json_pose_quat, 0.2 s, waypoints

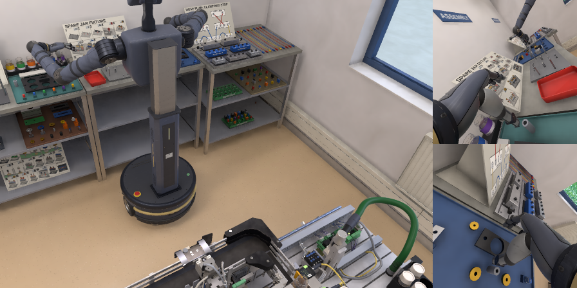R 569 -478 71, -1 0 -100, -12 -99 1, 80, tips 15 -1 124, 23 93 126, 6 96 125, -10 40 66, -21 39 59. L 581 328 143, 15 -48 -86, -25 83 -50, 96, tips 15 12 123, 21 -106 124, 4 -106 125, -13 -107 122, -28 -104 102. Base. Camera -1597 701 1247, 61 -45 -65, -53 -84 8
{"right": {"position": [0.569, -0.478, 0.071], "rotation": [0.003, 0.998, -0.061, -0.003], "gripper": 0.080, "thumb": [0.015, -0.001, 0.124], "index": [0.023, 0.093, 0.126], "middle": [0.006, 0.096, 0.125], "ring": [-0.010, 0.040, 0.066], "little": [-0.021, 0.039, 0.059]}, "left": {"position": [0.581, 0.328, 0.143], "rotation": [0.039, -0.143, 0.955, -0.258], "gripper": 0.096, "thumb": [0.015, 0.012, 0.123], "index": [0.021, -0.106, 0.124], "middle": [0.004, -0.106, 0.125], "ring": [-0.013, -0.107, 0.122], "little": [-0.028, -0.104, 0.102]}, "base": [0.000, 0.000, 0.000]}

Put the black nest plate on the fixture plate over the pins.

{"right": {"position": [0.569, -0.478, 0.065], "gripper": 0.072, "thumb": [0.015, 0.005, 0.124], "index": [0.024, 0.091, 0.125], "middle": [0.006, 0.091, 0.125], "little": [-0.021, 0.039, 0.060]}, "left": {"rotation": [0.039, -0.149, 0.955, -0.253]}}
